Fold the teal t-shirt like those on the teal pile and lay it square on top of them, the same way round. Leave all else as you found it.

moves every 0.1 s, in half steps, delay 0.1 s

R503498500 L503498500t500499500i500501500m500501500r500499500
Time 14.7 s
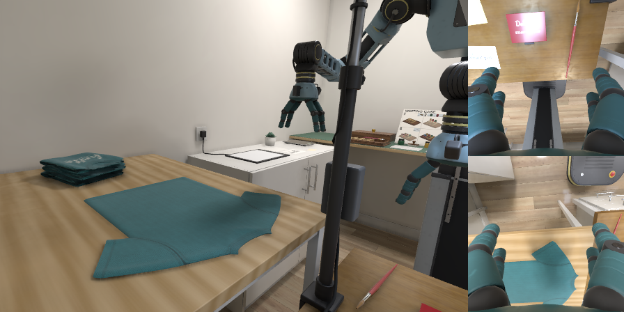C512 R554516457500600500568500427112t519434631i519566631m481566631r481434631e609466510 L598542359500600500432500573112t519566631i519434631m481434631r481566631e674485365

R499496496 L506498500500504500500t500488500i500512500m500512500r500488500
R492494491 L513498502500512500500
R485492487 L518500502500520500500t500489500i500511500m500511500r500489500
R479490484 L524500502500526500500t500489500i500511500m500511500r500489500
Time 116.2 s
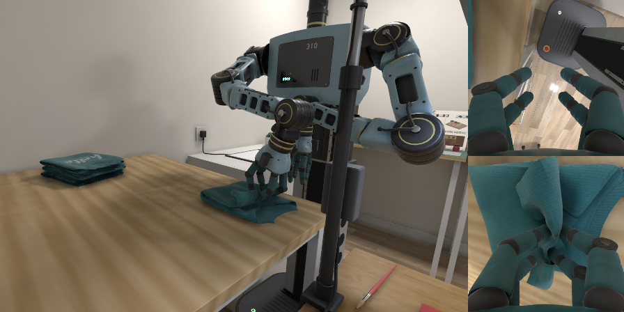C512 R518556409473593525568537437002t519501628i519519629m481508631r481491631e494488459 L553556446500600500545500589035t519526631i519474631m481475631r481525631e601516389

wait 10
Rt500521485
Rt500511491i500473487m500470479r500529481
Rt500489500i500492498m500496495r500504496
Rt500472503i500508502m500518500r500482501
Rt500471502i500514502m500523500r500478500
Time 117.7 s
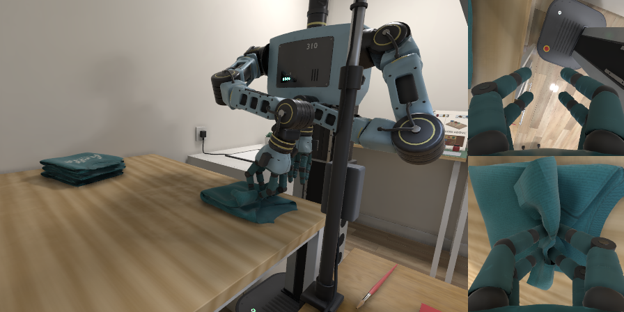C512 R518556409472593525568538437005t519495628i519516629m481509630r481491630e494488458 L553556446500600500545500589035t519526631i519474631m481475631r481525631e601516389

Rt500476502i500516503m500524501r500476501
Rt500491500i500508501m500512500r500489500
Rm500504500
Rt500502500m500499500r500501500
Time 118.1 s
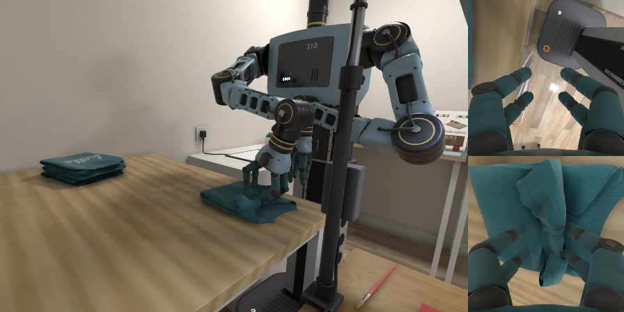C512 R519556409472593526568538437044t519470631i519530631m481530631r481470631e494488458 L553556446500600500545500589035t519526631i519474631m481475631r481525631e601516389

R501498501m500499500
Rt500501500
hold
hold
R500498500
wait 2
R501498501
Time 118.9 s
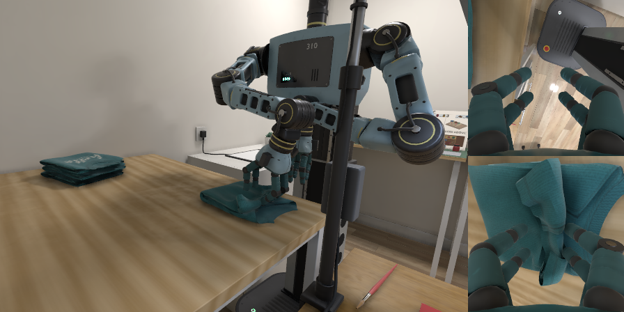C512 R519556408472593526568538437044t519470631i519530631m481530631r481470631e495488458 L553556446500600500545500589035t519526631i519474631m481475631r481525631e601516389

hold
hold
R501498501
hold
hold
R501498501
hold
hold
hold
R501498501
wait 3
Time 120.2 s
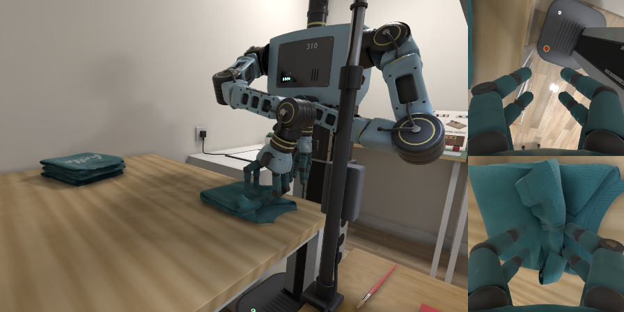C512 R519555408472593526568538437044t519470631i519530631m481530631r481470631e495488458 L553556446500600500545500589035t519526631i519474631m481475631r481525631e601516389

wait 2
R500502503493500493500
R498504504488498487500
R498504504484498482500
R497504506482500481500
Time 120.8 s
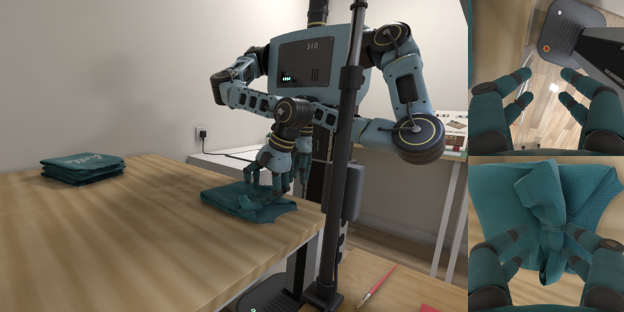C512 R519556408477595521570531436044t519470631i519530631m481530631r481470631e492489460 L553556446500600500545500589035t519526631i519474631m481475631r481525631e601516389

R498504504482500481500
R498504504482500481500
R498504504482500481500
R498502504482500481500
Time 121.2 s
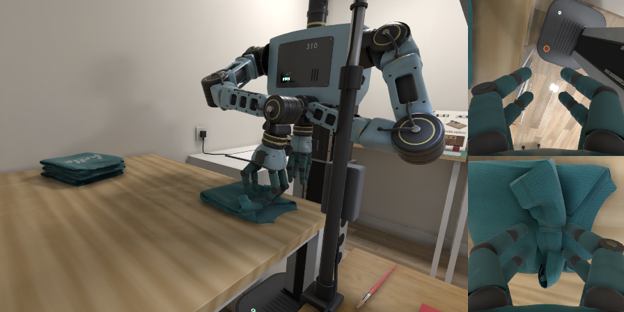C512 R519557408486598513572519434044t519470631i519530631m481530631r481470631e487490464 L553556446500600500545500589035t519526631i519474631m481475631r481525631e601516389

R497502506482500481500e462506533
R498502504482500481500
R498500504485500481500
R498500504485500481500
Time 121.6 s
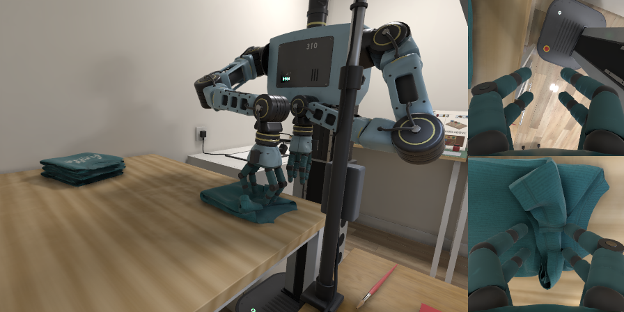C512 R519557408496600503573505432044t519470631i519530631m481530631r481470631e480491469 L553556446500600500545500589035t519526631i519474631m481475631r481525631e601515389

R500498503484500482500
R501498501482500481500
R504496499482500481500
R509496495482500481500
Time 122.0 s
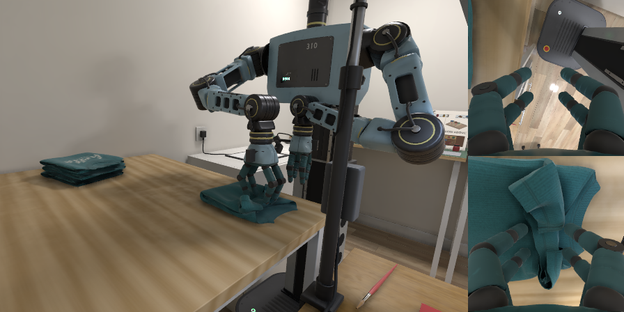C512 R519557408507600493573490433044t519470631i519530631m481530631r481470631e475493476 L553556446500600500545500589035t519526631i519474631m481475631r481525631e601515389

R513496491482500481500
R517496486484500482500
R519496485488500487500
R520498484492500491500
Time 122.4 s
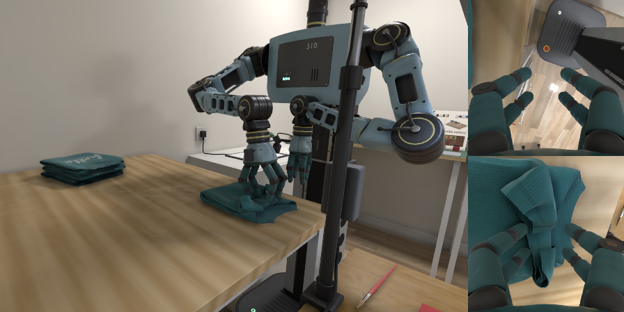C512 R521557406515598485572479434044t519470631i519530631m481530631r481470631e474495479 L553556446500600500545500589035t519526631i519474631m481475631r481525631e601515389

R520500484495500494500
R520502484496500496500
R520502484496500496500
R520500484
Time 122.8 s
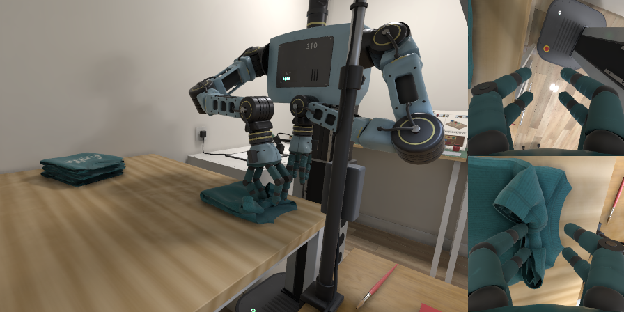C512 R524557403519597483571475434044t519470631i519530631m481530631r481470631e475496478 L553556446500600500545500589035t519526631i519474631m481475631r481525631e601515389

R522500482
R522500482
R522502482499500499500
R522502485
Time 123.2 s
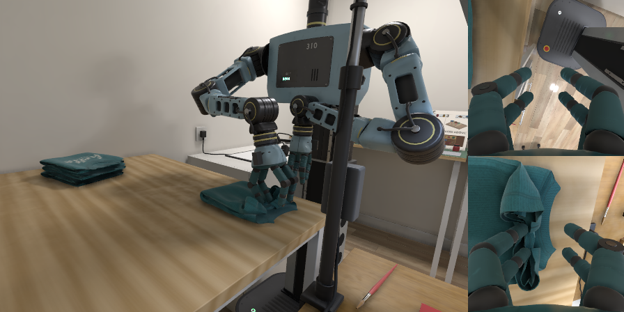C512 R528557400520596482571473435044t519470631i519530631m481530631r481470631e477497476 L553556446500600500545500589035t519526631i519474631m481475631r481525631e601515389

R519502485
R520500487497500500500
R517500486
R517500486
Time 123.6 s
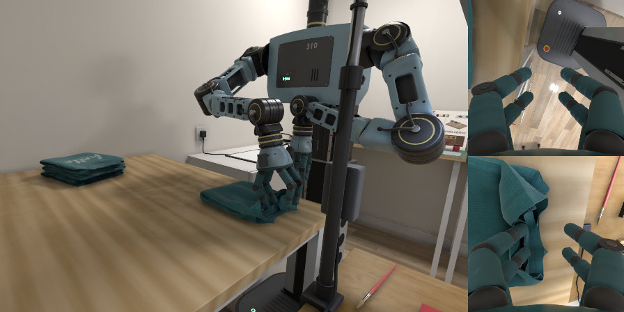C512 R531557397520596481571472435044t519470631i519530631m481530631r481470631e480497473 L553556446500600500545500589035t519526631i519474631m481475631r481525631e601515389

R516502488
R516502488
R516502488
R515502489
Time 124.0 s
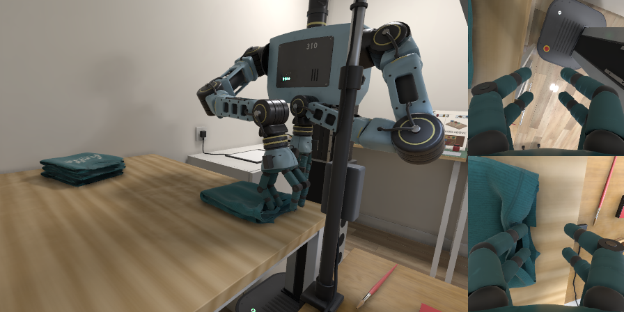C512 R533558395520596481571472435044t519470631i519530631m481530631r481470631e483497471 L553556446500600500545500589035t519526631i519474631m481475631r481525631e601515389

R515502489
R513502491
hold
hold
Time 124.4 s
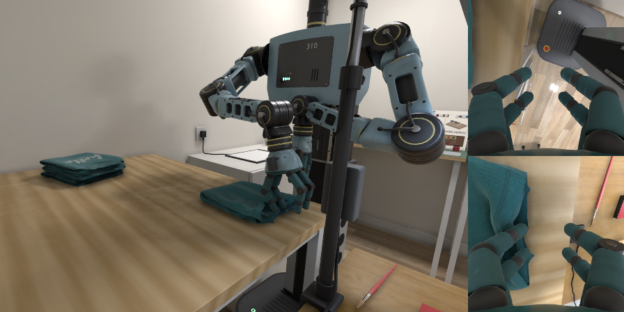C512 R535558393520596481571472435044t519470631i519530631m481530631r481470631e485497469 L553556446500600500545500589035t519526631i519474631m481475631r481525631e601515389

hold
hold
R504494499t500495500i500505500m500505500r500495500
R509488495
R510480493
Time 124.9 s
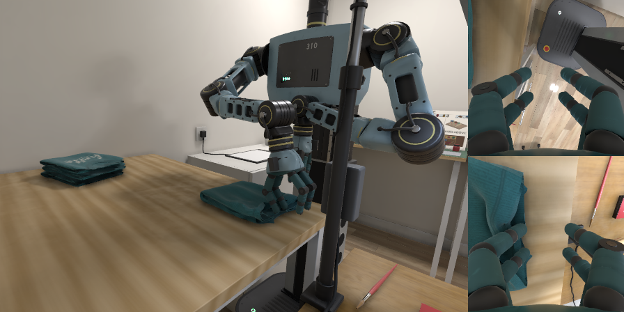C512 R536558392520596481571472435048t519468631i519532631m481532631r481468631e486497469 L553556446500600500545500589035t519526631i519474631m481475631r481525631e601515389

R509474495
R506470497e496484490
R503466500
R498460504503500503500
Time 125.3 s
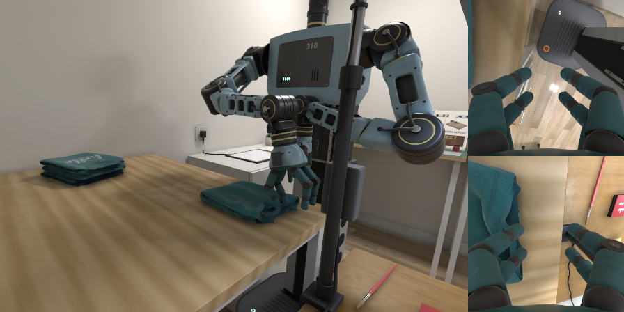C512 R537554391520596481571472435053t519465631i519535631m481535631r481465631e486496467 L553556446500600500545500589035t519526631i519474631m481475631r481525631e601515389

R493454510505500506500
R485448516507500507500
R478442523508500509500
R474444527510502507500
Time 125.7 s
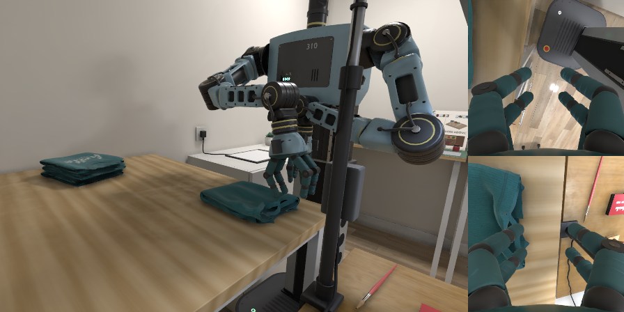C512 R535546393517597484572476434054t519465631i519535631m481535631r481465631e484491466 L553556446500600500545500589035t519526631i519474631m481475631r481525631e601516389

R469448531511502509500
R468458533510500507500
R466466534507500507500
R466470534507500507500
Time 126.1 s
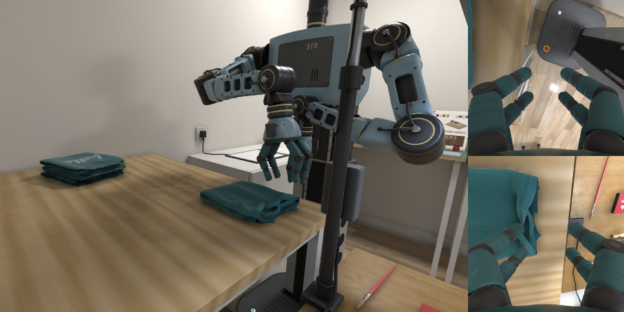C512 R530539398513598488572482433054t519465631i519535631m481535631r481465631e480488467 L553556446500600500545500589035t519526631i519474631m481475631r481525631e601516389

R465472536505500506500
R462474538505500506500
R460478540505500506500
R459478541505500506500
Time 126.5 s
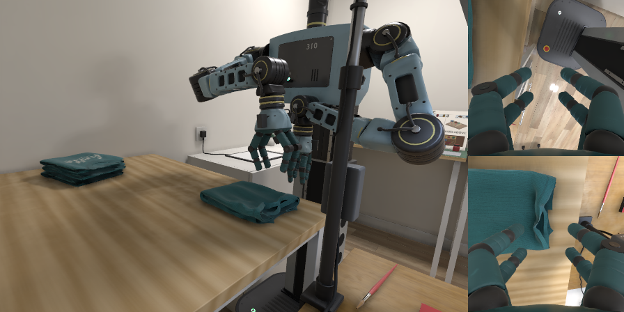C512 R525535403510599490572486432054t519465631i519535631m481535631r481465631e476487470 L553556446500600500545500589035t519526631i519474631m481475631r481525631e601516389

R456480541505500506500
R456480544507500504500
R455482545507500504500e466482531
R452482548505500506500
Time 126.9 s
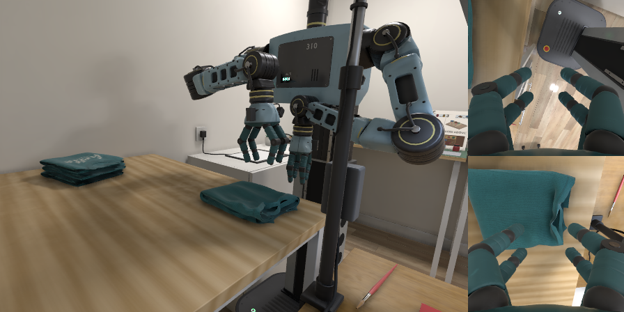C512 R517532410507600493573490432054t519465631i519535631m481535631r481465631e470485476 L553556446500600500545500589035t519526631i519474631m481475631r481525631e601516389

R450484549505500506500
R449486551505500506500
R447488552505500506500
R444490555507500504500
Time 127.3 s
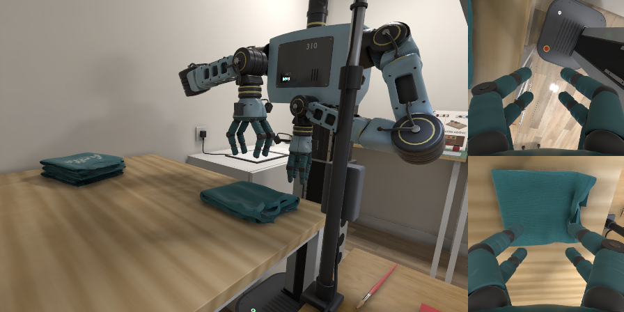C512 R509530417504600495573494432054t519465631i519535631m481535631r481465631e464482483 L553556446500600500545500589035t519526631i519474631m481475631r481525631e601516389

R443492556507500504500
R440494559507500504500
R443496556505500506500
R457496542
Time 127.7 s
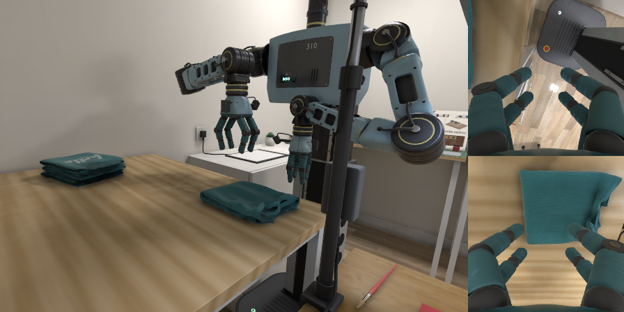C512 R500529426502600498573498432054t519465631i519535631m481535631r481465631e459481492 L553556446500600500545500589035t519526631i519474631m481475631r481525631e601516389

R476498525
hold
hold
R501500501501500501500
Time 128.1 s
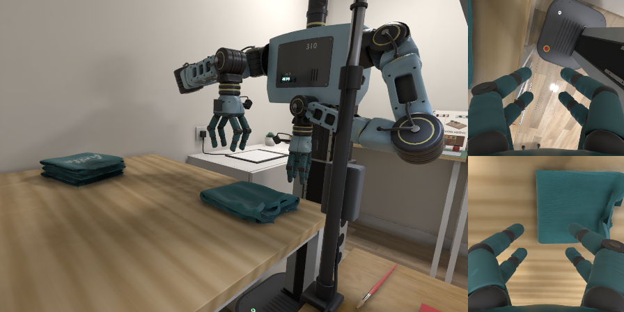C512 R497529429501600499573499432054t519465631i519535631m481535631r481465631e458481495 L553556446500600500545500589035t519526631i519474631m481475631r481525631e601516389

hold
hold
R500498503 B500500501
R498498504 B500500503
R496498507500502500500 B500500505
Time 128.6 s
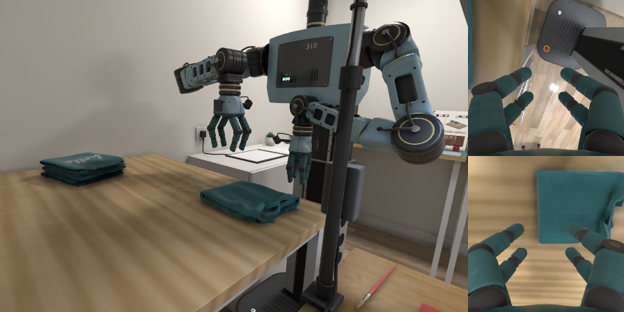C512 R497529429500600500573500432054t519465631i519535631m481535631r481465631e458481495 L553556446500600500545500589035t519526631i519474631m481475631r481525631e601516389

R495500510500504500500 B500500506
R495500513 B500500508
R492500515500504500500 B500500510
R491498517500506500500 B500500512
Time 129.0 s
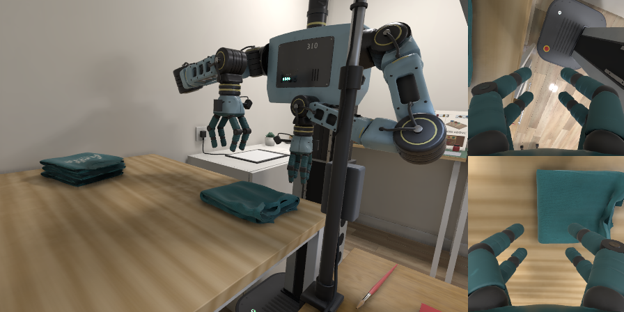C512 R497529429500600499574500432054t519465631i519535631m481535631r481465631e457481494 L553556446500600500543500590035t519526631i519474631m481475631r481525631e603516389

R488498519500508500500 B500500513
R488498522500508500500 B500500515
R486500524500508500500 B500500517
R484500526500508500500 B500500518
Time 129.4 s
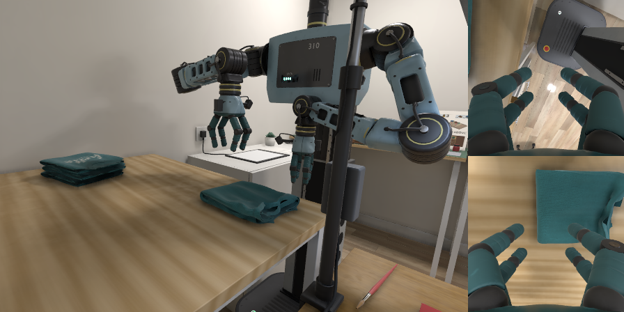C512 R497528429500600499574499432054t519465631i519535631m481535631r481465631e456480493 L555556445500600500539500592035t519526631i519474631m481475631r481525631e607516391

R482500528500510500500 B500500519
R482500530501510501500 B500500520
R480500532501512501500 B500500522
R480498532501512501500 B500500523
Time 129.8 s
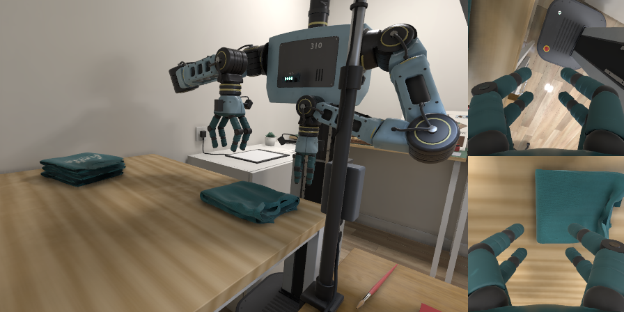C512 R497529428500600499574499433054t519465631i519535631m481535631r481465631e454480491 L557556444500600500534500594035t519526631i519474631m481475631r481525631e613516393

R479498533500512500500 B500500524
R478498535500512500500 B500500524
R476500536500512500500 B500500524
R477500537500514500500 B500500525
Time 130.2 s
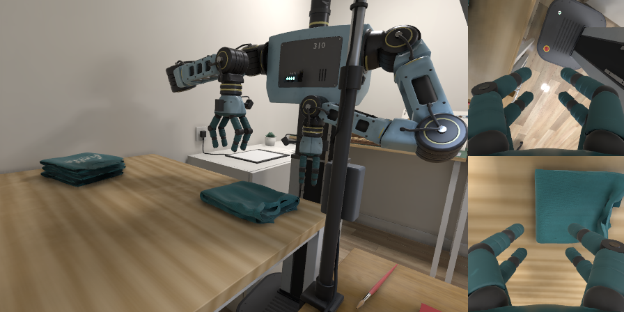C512 R497529428500600499574500433054t519465631i519535631m481535631r481465631e452480489 L560556443500600500528500596035t519526631i519474631m481475631r481525631e617516395

R477500537500514500500 B500500525
R477500537500514500500 B500500525
R475498537501514501500 B500500525
R475498537501514501500 B500500526
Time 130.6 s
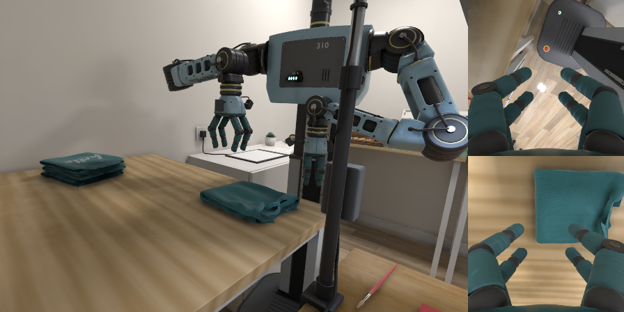C512 R497529428500600499574499433054t519465631i519535631m481535631r481465631e449479488 L563556442500600500520500598035t519526631i519474631m481475631r481525631e625516399

R476498536503512500500 B500500525
R477500537501512499500 B500500524
R479500536500512500500 B500500524
R479500536500512500500 B500500524
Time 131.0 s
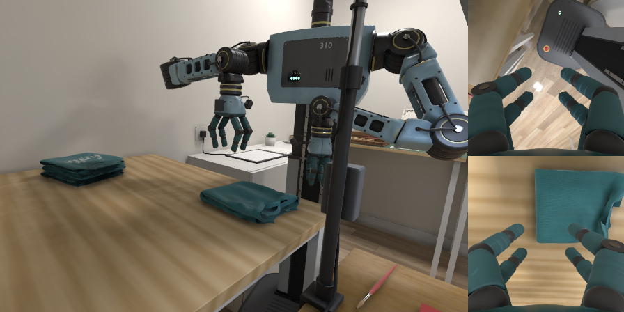C512 R497529428500600500574500433054t519465631i519535631m481535631r481465631e448477486 L566556441500600500514500599035t519526631i519474631m481475631r481525631e630516402

R479498533500512500500 B500500522
R479498530500512500500 B500500521
R481498529501512501500 B500500520
R482500528501510501500 B500500519
